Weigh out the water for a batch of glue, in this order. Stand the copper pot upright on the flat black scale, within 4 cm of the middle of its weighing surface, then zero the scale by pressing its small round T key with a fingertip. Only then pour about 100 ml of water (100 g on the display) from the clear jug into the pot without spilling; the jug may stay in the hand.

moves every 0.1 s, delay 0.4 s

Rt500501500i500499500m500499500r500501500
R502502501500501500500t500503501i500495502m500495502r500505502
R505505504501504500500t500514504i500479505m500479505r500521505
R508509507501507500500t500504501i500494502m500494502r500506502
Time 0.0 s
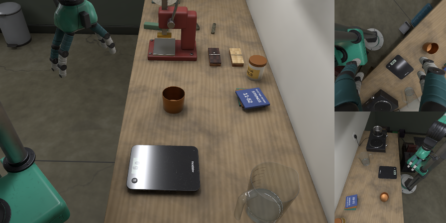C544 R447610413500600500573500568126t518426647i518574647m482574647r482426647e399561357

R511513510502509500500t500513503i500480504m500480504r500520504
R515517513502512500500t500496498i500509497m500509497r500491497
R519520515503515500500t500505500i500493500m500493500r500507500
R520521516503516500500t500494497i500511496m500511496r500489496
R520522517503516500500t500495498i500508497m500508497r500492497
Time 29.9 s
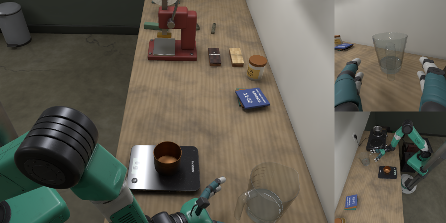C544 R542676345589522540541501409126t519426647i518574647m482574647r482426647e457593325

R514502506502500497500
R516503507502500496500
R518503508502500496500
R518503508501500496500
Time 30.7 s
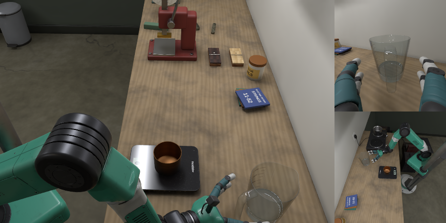C544 R550678348590515540541501409126t519426647i518574647m482574647r482426647e463599327

R510501504501500498500
R507501503
hold
R501500501500501499500
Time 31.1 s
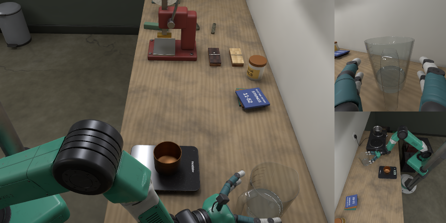C544 R557679351591509541541501409126t519426647i518574647m482574647r482426647e467605329

hold
R500501500500500500500
hold
hold
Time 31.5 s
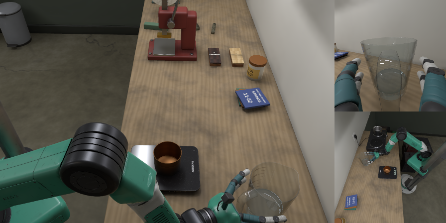C544 R561679353591507541541501409126t519426647i518574647m482574647r482426647e468607330

hold
R501500501
R502499501
R503500501
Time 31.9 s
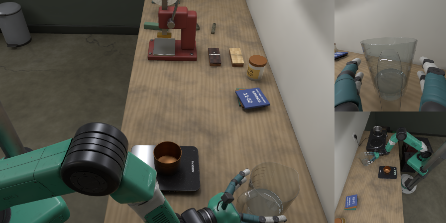C544 R561679353591507541541501409126t519426647i518574647m482574647r482426647e469607330

R502500501
R502500501
R502500501
R502500501
R502500501
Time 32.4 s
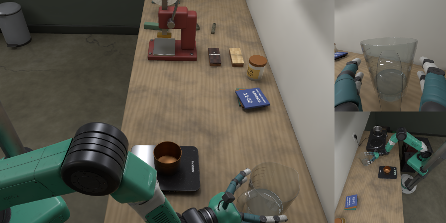C544 R561679353591507541541501409126t519426647i518574647m482574647r482426647e469608331

R503500501
hold
hold
hold
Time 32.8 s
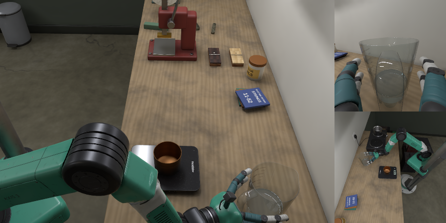C544 R562679353591507541541501409126t519426647i518574647m482574647r482426647e469608331

hold
R501500500
R502500501
R502500501
R502500501
hold
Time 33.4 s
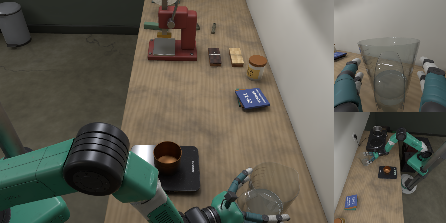C544 R563679354591507541541501409126t519426647i518574647m482574647r482426647e469608331

hold
hold
Rt500512500i500488500m500488500r500512500
hold
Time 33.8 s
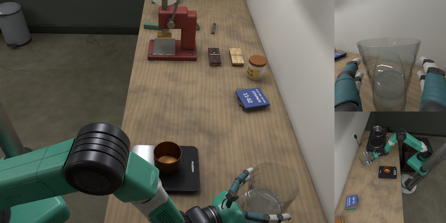C544 R564679354591507541541501409126t519426647i518574647m482574647r482426647e469609331

Rt500510499i500489499m500489499r500510499
Rt500505499i500490499m500490499r500510499
Rt500494500i500498500m500489500r500511500
Rt500495500m500499500r500501500
Rt500509503i500482502m500484502r500516502
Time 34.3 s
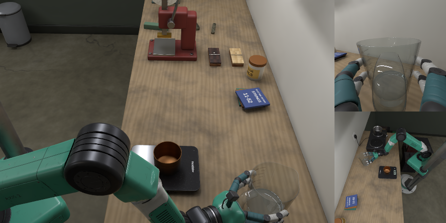C544 R564679354591507541541501409110t519437647i518563647m482562647r482437647e469609332

Rt500525503i500463500m500465499r500535500
Rt500534501i500450495m500452494r500549495
Rr500549495
hold
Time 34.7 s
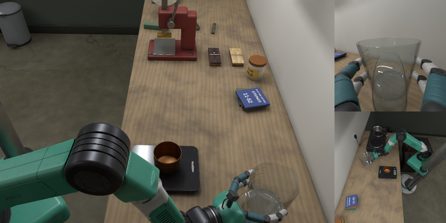C544 R564679354591507541541501409112t519433647i518561646m482558646r482440646e469609332

hold
hold
hold
hold
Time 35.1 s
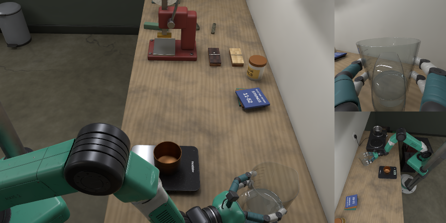C544 R564679354591507541541501409104t519438648i518558647m482556647r482441647e469609331

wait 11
R500496500
R500492500
R499487500
R498485500
R496483501
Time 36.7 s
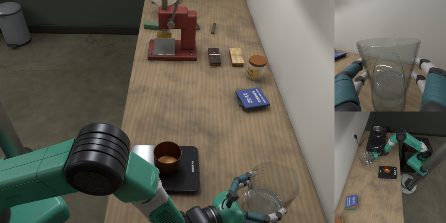C544 R564679354591507541541501409104t519438648i518558647m482556647r482441647e469609331

R493482501500499500500
R489483502
R487483503499498501500
R484485505499497502500
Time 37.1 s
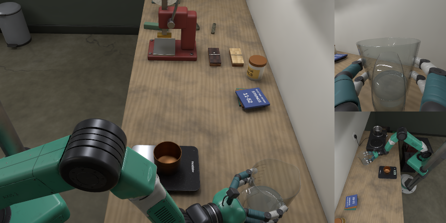C544 R563675354591507541541501409104t518438648i518558647m482556647r482441647e468606332

R481485505499497502500
R480487504499497502500
R480489505499496502500
R481492504498496503500
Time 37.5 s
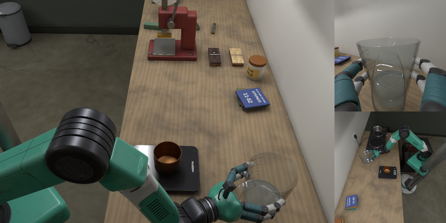C544 R559669355590508542542501409104t518438648i518558647m482556647r482441647e463599332

R481495504498496503500
R481495503498495503500
R481496502498495503500
R480497501498496503500
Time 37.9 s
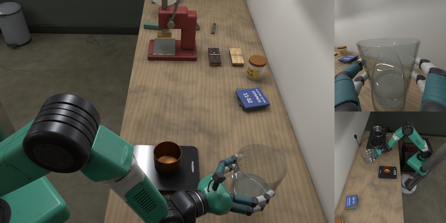C544 R551663357588512546546501411104t518438648i518558647m482556647r482441647e457591332

R480497502498496503500
R479497502498496504500
R479497501498496504500
R479497501497496503500
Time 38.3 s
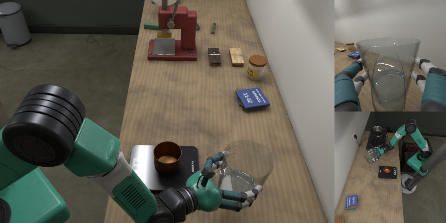C544 R543662358584517551552500414104t518438648i518558647m482556647r482441647e452586331

R479498501497496503500
R478497501497496504500
R478497501497496504500
R478497501497496504500
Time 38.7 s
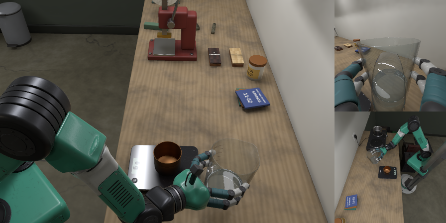C544 R535661359581523555556500417104t518438648i518558647m482556647r482441647e447581330

R478498501497496504500
R479498501497496504500
R479498501496496504500
R479498501496496504500
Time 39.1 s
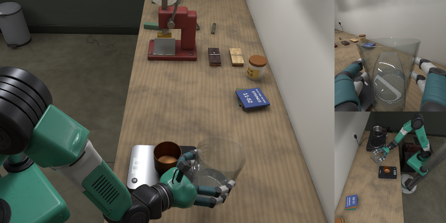C544 R526660360576529558560500420104t518438648i518558647m482556647r482441647e441577329

R479498501496497504500
R480498501496497504500
R481498501496497504500
R482499501496497505500
